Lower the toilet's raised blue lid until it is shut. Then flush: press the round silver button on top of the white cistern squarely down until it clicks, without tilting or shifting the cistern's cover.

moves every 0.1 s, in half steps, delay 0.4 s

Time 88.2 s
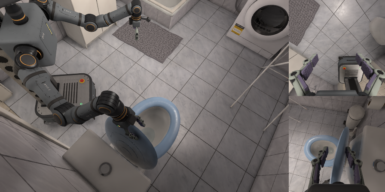C563 R502689302549584480456504410053e416698322 L496742499500600500512500401106e420712490

R538552597468468485500
R536558593468468487509
R532566589468466489500
R530572587468466491510
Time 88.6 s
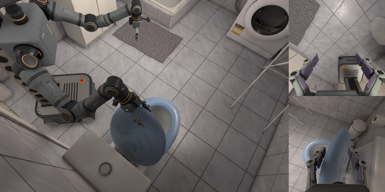C563 R511694320562574473469491405068e418710331 L496742499500600500512500401106e420712490

R526578583468464493500
R524584581468464497510
R522592575468464499500
R520600573468464501511
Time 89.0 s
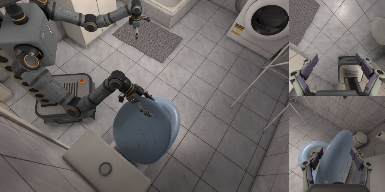C563 R518704337572563472485475404083e417723342 L496742499500600500512500401106e420712490

R516612564468464505500
R508618560468464509500
R501624554468466513500
R495630550470468513500
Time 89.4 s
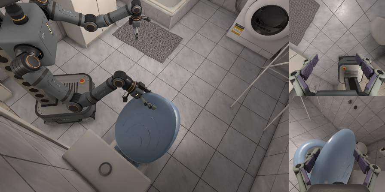C563 R523718351579557476503457410098e412733354 L496742499500600500512500401106e420712490

R491630544472472515500
R487632540472474517500
R483634532469476521500
R485632526469480523500
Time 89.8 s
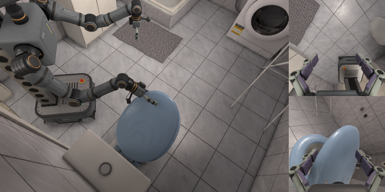C563 R525737362580557481523442422106e406740364 L496742499500600500512500401106e420712490

R489624520471486525500
R496612514473490523500
R500596510477494521500
R502584506481498520500
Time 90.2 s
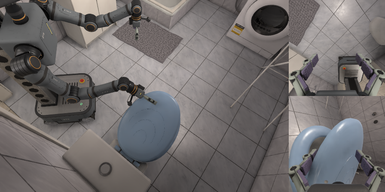C563 R524760370577561483539433436106e401744371 L496742499500600500512500401106e420712490

R502564502484500516500
R500550500488500512500
R498528498492500508500
hold
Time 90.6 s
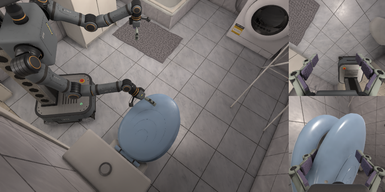C563 R524780374570568477551431449106e403743378 L496742499500600500512500401106e420712490

R498498494
hold
hold
R498500498502498508500
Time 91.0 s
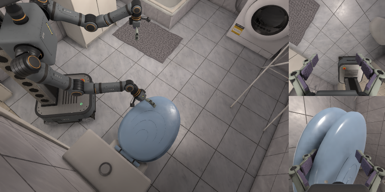C563 R524791375564571471556430454106e407740381 L496742499500600500512500401106e420712490

R498506502504498516500
R498512506503496522500
R498512510505496526500
R494512514505496528500
R494510514507496528500
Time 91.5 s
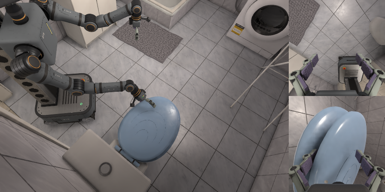C563 R524791375564571471556431455106e407740381 L496742499500600500512500401106e420712490

R494508514505496524500
R496506512505498520500
R496502508504498514500 L498498500
R496500504504500512500
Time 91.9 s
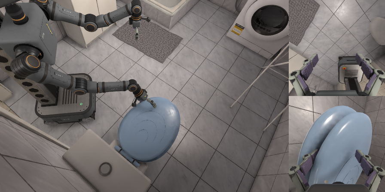C563 R524794377554580473566440455105e413736381 L496742499500600500512500401106e420712490

R496500502502500510500
R498500502502500508500
R496500502502498506500
R498500502502498506500
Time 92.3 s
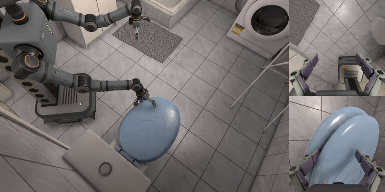C563 R523796379544587476574450455105e419731382 L496742499500600500512500401106e420712490

R496500502
R496500500502500504500
R496500502
R496498502
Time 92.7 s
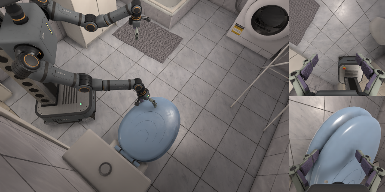C563 R523796379540589477576454455106e421728382 L496742499500600500512500401106e420712490

R496498504
R494498504
R494498504
R494496504
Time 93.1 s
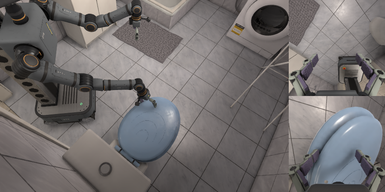C563 R523797379538590479578457454105e423727382 L496742499500600500512500401106e420712490

hold
R494496502
R494498502
R494498504
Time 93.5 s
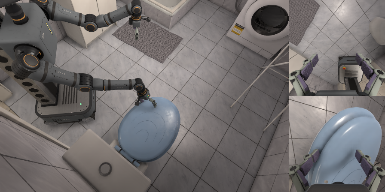C563 R523797380538590479578457454105e422727382 L496742499500600500512500401106e420712490

R494500504
R494498506
R492496506
R492492508500498502500
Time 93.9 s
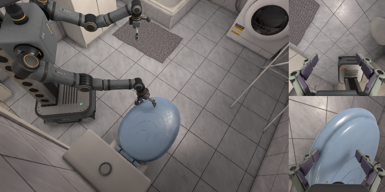C563 R522797381538590479578457454106e421728382 L496742499500600500512500401106e420712490

R490484506498494506500
R490470500498490512500
R486454488500484518500
R483438472499478522500
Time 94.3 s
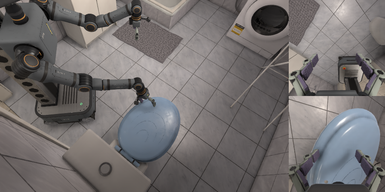C563 R522797381538590479578457454106e421729382 L496742499500600500512500401106e420712490

R477426447499474526500
R476418427499474526460
R474420417501476524460
R474430417501480520460
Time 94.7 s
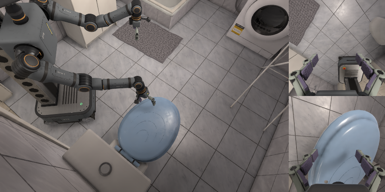C563 R520793382533592480582461459106e421729382 L496742499500600500512500401106e420712490

R476446427502484516460
R480460439500488512460
R487474462500494508460
R492486482500498504460
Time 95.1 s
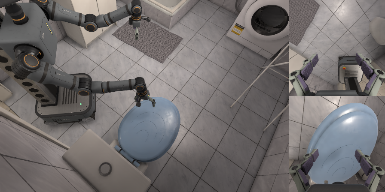C563 R516780371523596484592473472100e422728375 L496742499500600500512500401106e420712490

R496494496500500502460
R498498500500500500469
hold
hold
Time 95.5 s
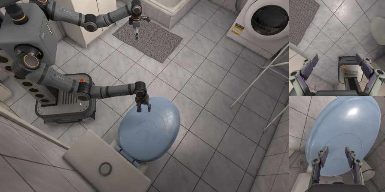C563 R513773361517598486596481480045e422727367 L496742499500600500512500401106e420712490

hold
hold
hold
R500498498
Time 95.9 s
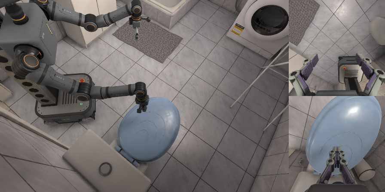C563 R513772360516598486596481480000e422727367 L496742499500600500512500401106e420712490

hold
hold
hold
hold
R498490500e504488502 L498492500e500490500
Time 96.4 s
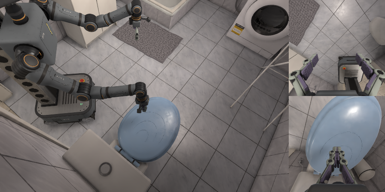C563 R513773360516598486596481480000e422727367 L496742499500600500512500401106e420712490

R498478500e504476502 L498480500e500478500
R498462500e504460502 L498464500e502462500
R498448500e504450502 L496448500e502450500
R498436500e504444502 L496436500e504442500
R498434500e506442502 L498434500e504440500
R498438500e504444502 L498438502e504440500
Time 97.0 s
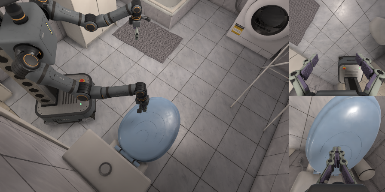C563 R513771360516598486596482480000e423725367 L496741499500600500512500401106e420711490

R498444500e504444502 L498444502e502444500
R498446500e504444502 L498446502e502444500
R498446502e504444502 L498446500e502444500
R498446500e504444502 L498446500e502444500
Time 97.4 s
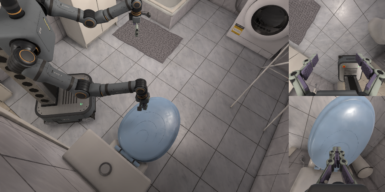C563 R513762360516598486596481480000e423717367 L496731499500600500512500401106e420703490

R498446502e504444502 L498448500e502446500
R498448500e504444502 L498450500e502446500
R498446500e504444502 L498446500e502446500
R498448500e504446502 L496448500e502446500
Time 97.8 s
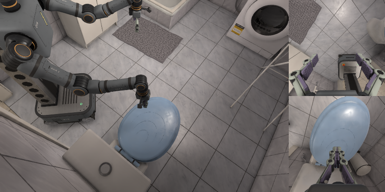C563 R513753360516598486596481480000e423708367 L496722499500600500512500401106e420693490

R498448500e504446502 L496448500e502446500
R498452500e502446502 L496454500e500448500
R498464500e502450504 L498464500e500452500
R498478500 L498478500
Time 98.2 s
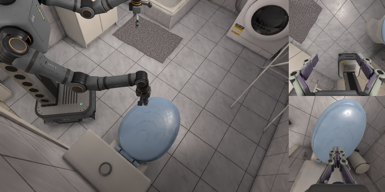C563 R513744360516598486596481480000e423699367 L496713499500600500512500401106e420685490

hold
hold
R498496502
hold
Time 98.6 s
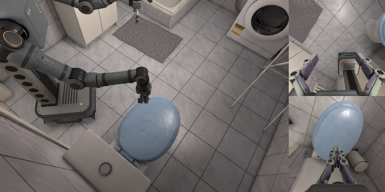C563 R513736360516598486596481480000e423691367 L496705499500600500512500401106e420676490

hold
R490486482500496502500
R485472462500494506500
R476456433500490508500
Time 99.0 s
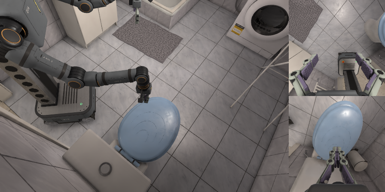C563 R513735360516598486596481480000e423689367 L496705499500600500512500401106e420675490

R470446417502488510500
R463442401502486512500
R459442393502484512500
R453444389502484512500
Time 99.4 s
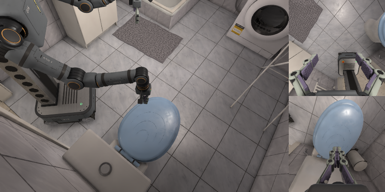C563 R512733356514598486597483482000e422689365 L496705499500600500512500401106e420675490

R451444389502486512500
R447446389504486512500
R445446389504486510500
R445448387504486508500
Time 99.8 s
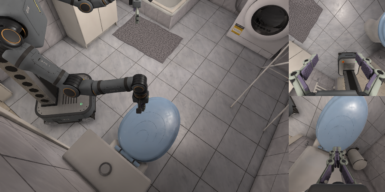C563 R506723340509599488599489490000e421687354 L496705499500600500512500401106e420675490

R445450385502486508500
R443454384502486508500
R441458386502486508500
R439460390502486506500
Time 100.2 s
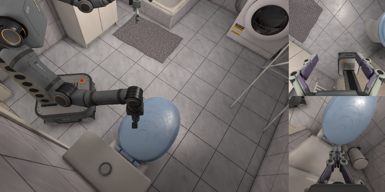C563 R497715320504600491600496499000e418682339 L496705499500600500512500401106e420675490

R437460392504486506500
R433462394504484506500
R429464394504484506500
R427470396502482504500
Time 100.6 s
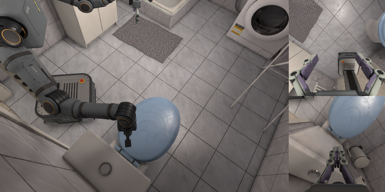C563 R488707300500600493600500507000e413675327 L496704499500600500512500401106e420675490

R427476398504482502500
R432492408504480500500
R442506420504480500500
R459520445502482500500
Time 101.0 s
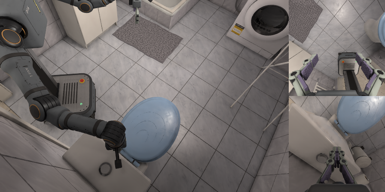C563 R476701282497600496599503517000e407667317 L496704499500600500512500401106e420675490

R475524467502486498500
R486518488
R492508496500496500500
hold
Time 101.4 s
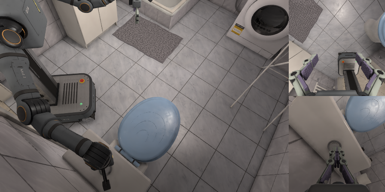C563 R466701266497600499596503528000e401661311 L496704499500600500512500401106e420675490

hold
hold
hold
hold
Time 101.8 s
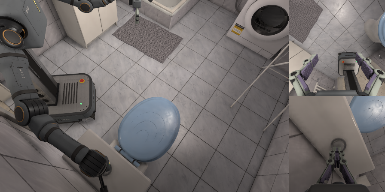C563 R464704263498600499594502533000e399660310 L496704499500600500512500401106e420675490

R496498506
hold
R496496506
hold
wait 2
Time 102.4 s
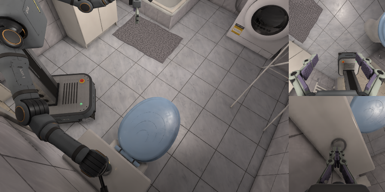C563 R464704263498600499594503533000e400660310 L496704499500600500512500401106e420675490

hold
R498500504
R500504504
R502510506
R502512504
R502514504
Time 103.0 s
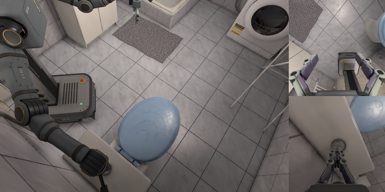C563 R464704263498600499594503533000e399660310 L496704499500600500512500401106e420675490

R500514504
R500512502
R498512502
R498510502
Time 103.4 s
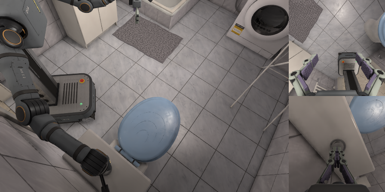C563 R464706264497600499594503533000e400661311 L496704499500600500512500401106e420675490

R496510502
R496508502
R496510504
R496510504
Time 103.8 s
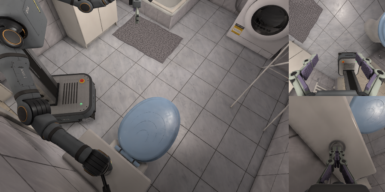C563 R465708264498600499594502533000e401662311 L496704499500600500512500401106e420675490

R496512504
R496512504
R496498502
hold
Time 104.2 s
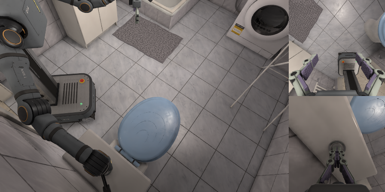C563 R465710264498600499594502533000e400662311 L496704499500600500512500401106e420675490

hold
hold
hold
hold
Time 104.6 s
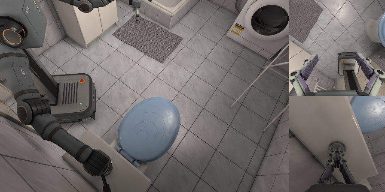C563 R465711264498600499594502533000e400662311 L496704499500600500512500401106e420675490

R494484502
R494466502500500500540
R494442502500500500540
R496424504500500500540
